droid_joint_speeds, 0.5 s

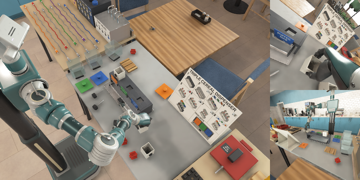R joints 83 73 -123 107 25 -35 83, 488 -339 125, 0 0 -100, 99 -11 0, 52, tips 15 14 124, 23 81 125, 6 81 125, -10 41 57, -22 41 52. Torso joints 794. Base. Camera 105 -797 1320, 34 47 -82, 81 -58 0

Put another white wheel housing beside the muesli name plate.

[0.21, 0.10, 0.04, 0.18, 0.29, -0.17, -0.27, 0.62, 0.004, 0.030, -0.013, -0.001, -0.016, -0.003, -0.001, -0.016, -0.005, -0.002, 0.002, -0.003, 0.000, 0.001, -0.002, 0.000, 0.000, 0.000, 0.000]
